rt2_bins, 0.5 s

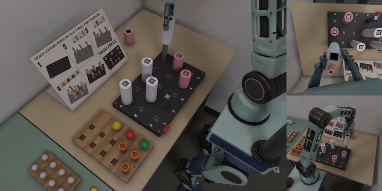R 496 -176 278, -1 0 -100, -29 96 0, 50. Camera 84 574 929, 33 -46 -82, -80 -59 0

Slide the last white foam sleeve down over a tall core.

0 131 130 121 126 129 145 179
